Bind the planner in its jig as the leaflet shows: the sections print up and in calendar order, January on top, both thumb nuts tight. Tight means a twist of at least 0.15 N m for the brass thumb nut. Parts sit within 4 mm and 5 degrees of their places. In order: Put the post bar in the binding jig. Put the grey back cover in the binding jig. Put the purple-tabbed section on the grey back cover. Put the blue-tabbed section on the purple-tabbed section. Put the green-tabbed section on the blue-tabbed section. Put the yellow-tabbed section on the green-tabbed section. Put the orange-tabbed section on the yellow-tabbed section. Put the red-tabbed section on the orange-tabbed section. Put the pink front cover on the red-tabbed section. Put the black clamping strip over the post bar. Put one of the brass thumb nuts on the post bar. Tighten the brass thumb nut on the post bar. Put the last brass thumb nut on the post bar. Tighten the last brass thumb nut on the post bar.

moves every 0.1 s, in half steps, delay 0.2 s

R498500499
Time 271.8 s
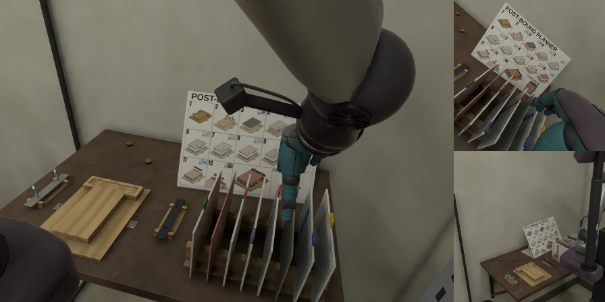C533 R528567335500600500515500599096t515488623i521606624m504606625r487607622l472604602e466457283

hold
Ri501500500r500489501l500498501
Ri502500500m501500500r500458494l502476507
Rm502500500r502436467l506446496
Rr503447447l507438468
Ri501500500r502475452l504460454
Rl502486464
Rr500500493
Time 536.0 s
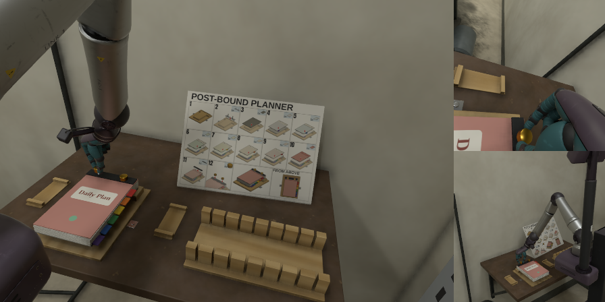C533 R417625418500600500427500569009t516529624i515562625m506544565r490543558l479541553e459497362

hold
hold
R499500497
R498500499
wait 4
R501500498
R501502498
hold
R502504496
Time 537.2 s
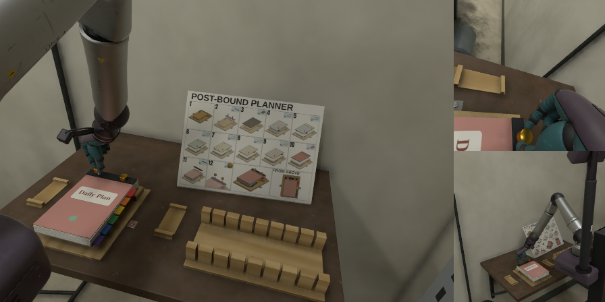C533 R417625418500600500427500569009t516529624i515562625m506544565r490543558l479541553e459497362

hold
R499504497
R499502497
R501502498
R501502498
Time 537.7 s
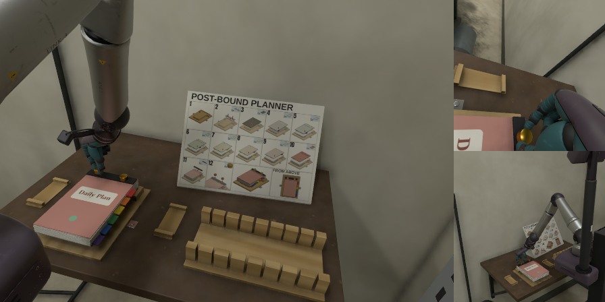C533 R417626418500600500427500569009t516529624i515562625m506544565r490543558l479541553e460498362

hold
R501502498
hold
hold
R499504497500516500500t500507498i501494498
R498506495500530500500t500509498i501492498r500500499l500500499
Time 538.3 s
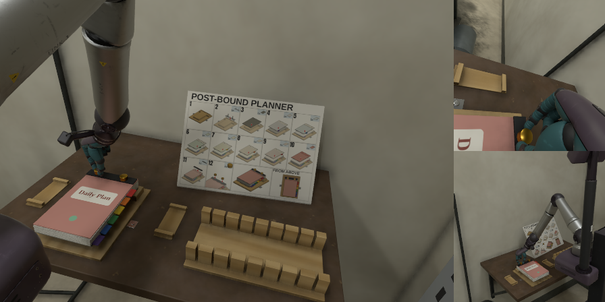C533 R417626418500600500427500569009t516529624i515562625m506544565r490543558l479541553e461499362

R499504493498542499500t500511497i501491497m500500499e666618439
R502496496500548500500t501513497i502490497m500501498r500500498e660636432
R503496499500550500500t503514496i502489496l500500499
R502496501502564501500t504515496i502485495
R502496501503592499500t505514496i502485495l500501499
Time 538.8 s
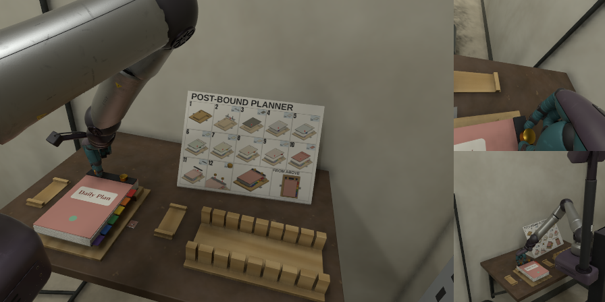C533 R417627418500600499446501584007t513531623i516561625m506545563r490542557l478541552e484516353

R502496501503618499500e521632498
R502496501503636499500
R502496501503642499500e447596555
R499496497503644499500
R499496497503644499500e408578572
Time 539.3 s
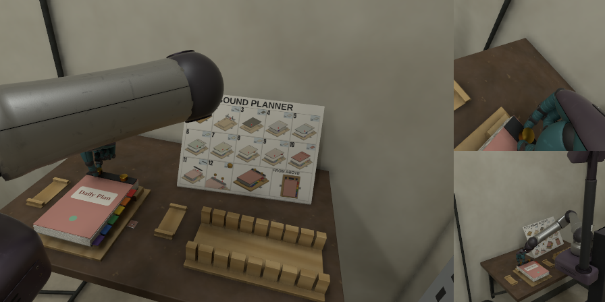C533 R417627419499600499525501597007t515531624i516561625m506545563r490543556l478542551e488539353

R499496497501644498500
R498498495499644497500
R498498495499644497500e391522567
R496498494497644497500e385476569
R496498494499644497500e390440564
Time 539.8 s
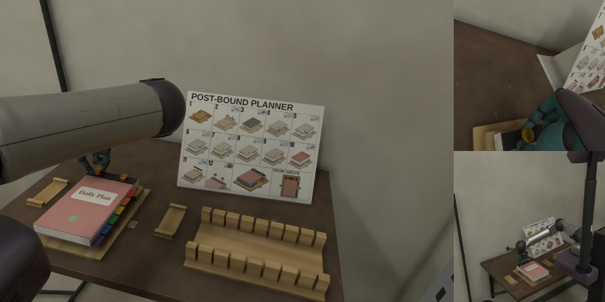C533 R417627419498600500590501544007t515531624i516561625m506545563r490543556l478542551e471552366

R495498496499644497500e391424556
R495496496499644497500e404428542
R495496498501646498500e418444531
R494496499500646500500e443474518
R496496500502644501500
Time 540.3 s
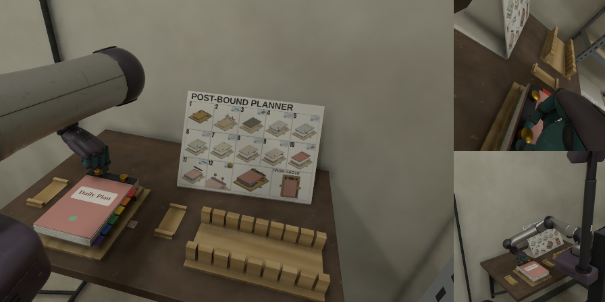C533 R418627418501600500582500443007t517531624i516561625m506545563r490543556l478542551e452540376

R496496500502644501500
R496496498500624500500t500508498i501492498
R498496499499584502500t500501500i500499500
R498498499499544502500t500498500i500502500
R498498499t500496500i500504500
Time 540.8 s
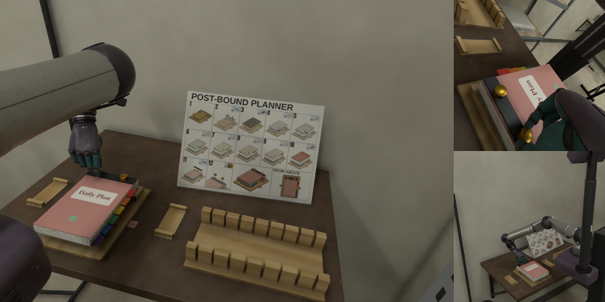C533 R417627418501600500518500402008t517531624i516562625m506545563r490543556l478542551e451542376

Rt499494500i500506500m500500502r500499502l500499501
Rt498494500i499506500m500498504r500499504l500499502
Rt498497500m500499508l501498506
Rm500498508r500499506l501499503
R501498498500480500500m500498504l501498504
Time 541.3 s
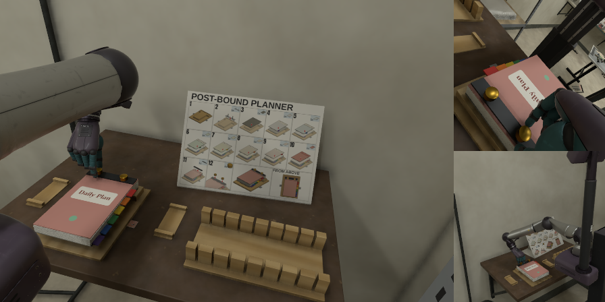C533 R417627418500600500511500401017t516524624i515569625m506544567r490541559l478541553e452543376

R501498498500438500500m500500503r500499505l501498503
R501498498500396500500r500500502
R502498496500368500500m500501502r500500502l500500502
R502498496501356498500m500501502
R502498496501352498500
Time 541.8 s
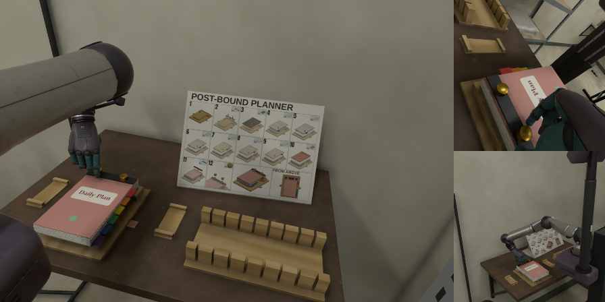C533 R417627418500600500551500414017t515524624i515570625m506543573r490540565l479538558e449539377

R501498498501352498500l500500501e512438492
R501496498500352500500
R502496496498352499500
R502496496498352499500e547434475
R502498495501352498500
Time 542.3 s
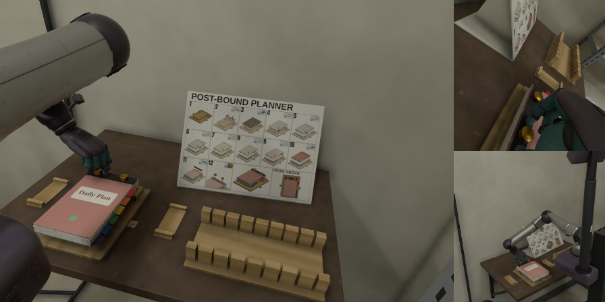C533 R417627419500600501600500506018t515524624i515570625m506544574r490540566l479539560e451527376

R500498496500352500500
R501498494500352500500e572438453
R501498494500352500500
R501498494500352500500e582452441
R501498494502352501500
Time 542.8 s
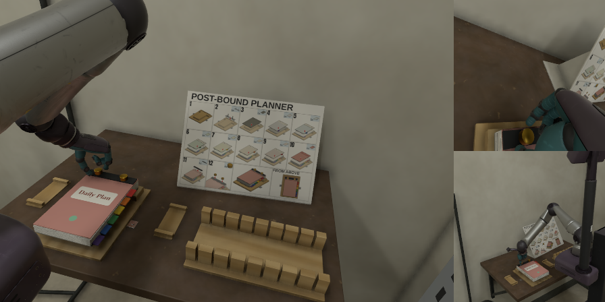C533 R417627419500600500558500582018t515524624i515570625m506544574r490540566l479539560e462515368

R502498496501352503500
R502498495501352503500
R503498497499352502500
R503496497500352500500
R505496498499350502500e484498510
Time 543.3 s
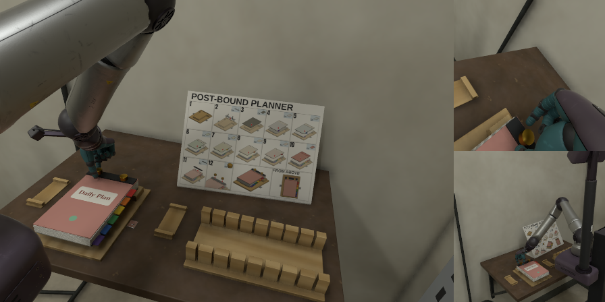C533 R416627418500600500463500593018t515524624i515570625m506544574r490540566l479539560e472506359

R505496498499350502500
R505498498499352502500
R504498500499352502500
R504498500499352502500
R504498500498352499500e429568560
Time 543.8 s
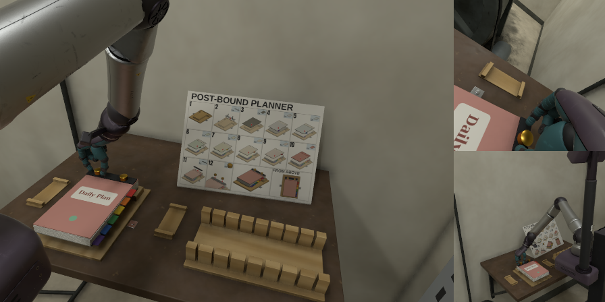C533 R417627418500600500402500518018t515524624i515570625m506544574r490540566l479539560e468509363

R504498502498354499500t500504500i500495500
R502496501498354499500
R501496503498374499500i500495500
R499496502498414499500t499503500i500495500
Rt499503500i500495500
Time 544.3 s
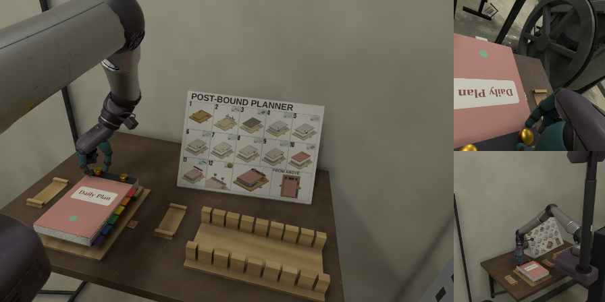C533 R417627418500600500430500428012t516527624i515566625m506544574r490540566l479539560e454521374

Rt499499500i500495500
Rt500498500i501494500
Rt500505499i501495498
Rt501512497i502489496m500500497r500500498l501501498
Rt502519495i503484493r500500497
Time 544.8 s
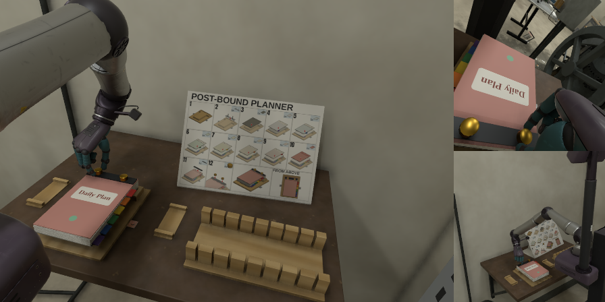C533 R417627418500600500446500416010t515527624i516561626m506544574r490540566l479539560e449523376

R500498500t501517495m500500497l501501497
R502496501i502484494m500500497r500500497l501500497
R502496501i502484494m500500497r500500497
Rm500500497l500500498
Rm500500497r499500497l500500498
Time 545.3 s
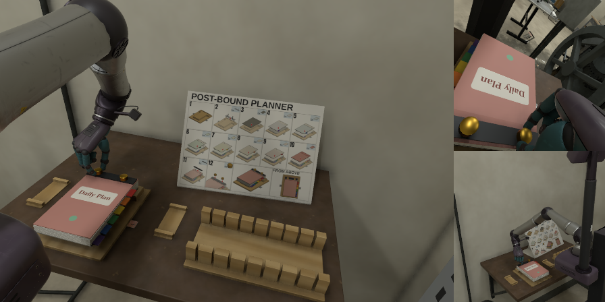C533 R417627418501600499446500416007t515530624i516560625m506544570r491540562l480540556e449523376

hold
Rm500500497r500501497l500500498
hold
R500496500500504500500m500500497r500501498l500501498
R500496500500540500500
R501496498500584500500
R501496498502620501500m500501498r500501499l500501499
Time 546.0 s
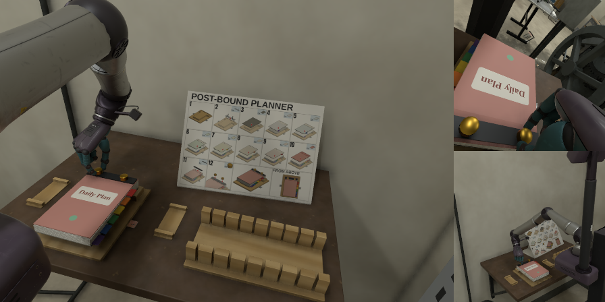C533 R417627418501600499445500417007t515530624i516560625m507544564r490541557l479540552e450523375

R501496498502640501500
R501496498502648501500
R501496498499650502500r499501499e569430441
R501496498501650503500
R503496497501650503500
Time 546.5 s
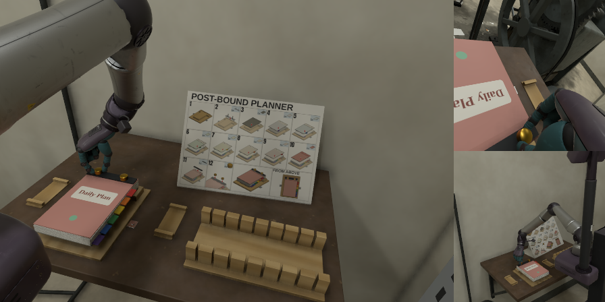C533 R417627419501600500402501482008t515530624i516560625m507545562r490542556l478541551e465513366

R503496497500650500500
R503496497500648500500
R502496496500648500500
R502496495501648498500t504517495i502486495e513520500
R502496495501648498500
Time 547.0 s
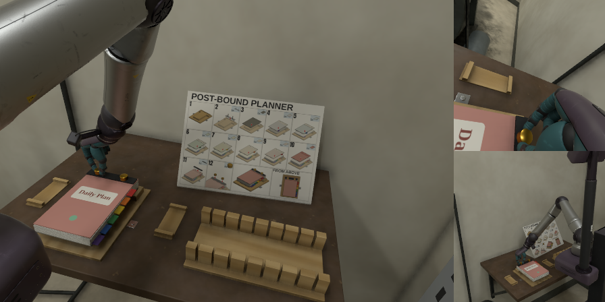C533 R417627419499600499432500573008t513529624i516559625m507545562r490543556l478541551e472505359

R501496494501648498500
R501496494501648498500e446544552
R498496495501648498500
R498496495499648497500e420552560
R496496494499648497500
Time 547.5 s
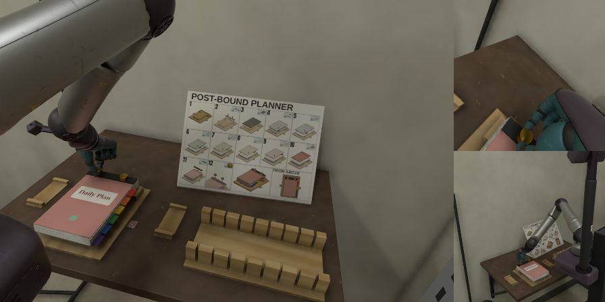C533 R418627419498600500525500597008t514530624i516560625m507545562r490543556l478541551e468512365

R495496496499648497500e424568551
R495496496498648499500
R495498496498650499500
R495498496498650499500
R495498498498650499500
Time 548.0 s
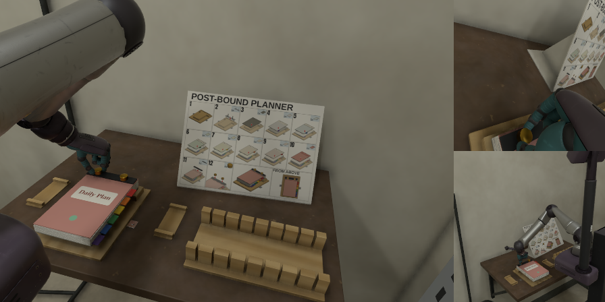C533 R418627419499600501595500532008t515530624i516560625m507545562r490543556l478541551e454524374

R496496498500648500500
R496496498500648500500
R498498499499648502500
R498498499499648502500
R498496499499644502500t502512496i502487496
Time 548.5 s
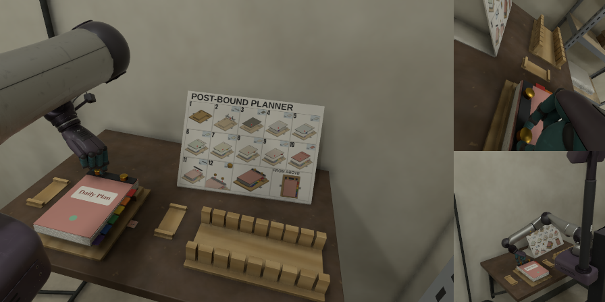C533 R418627418501600501578500437007t515530624i515561625m507545562r490543556l478541551e448536377

R500496500500608500500t501505499i501495499
R500496500500566500500t500499500i500501500
Rt500497500i500503500
Rt500495500i500504500
Rt500493500i500507499m500500502r500498503l501498502
